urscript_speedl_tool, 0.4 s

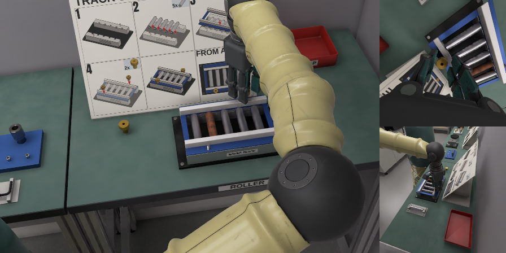R 74 764 796, 0 100 0, -67 0 -74, 35. Camera 1700, -5 74 67, 100 7 0

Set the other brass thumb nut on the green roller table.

speedl(in_tool([0.000, -0.001, -0.001, 0.01, 0.00, 1.17]), a=5)
rq_move(175)
